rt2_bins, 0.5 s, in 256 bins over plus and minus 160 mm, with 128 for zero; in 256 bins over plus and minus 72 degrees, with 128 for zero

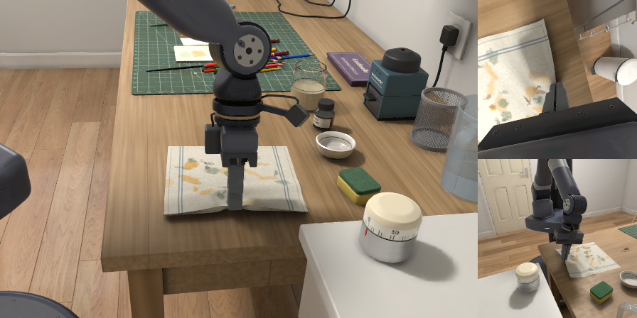R 450 314 787, 14 -16 -98, 63 -75 21, 1. Camera 780 -169 1229, -47 70 -53, 81 58 5

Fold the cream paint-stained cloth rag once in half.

0 115 144 151 101 106 131 255
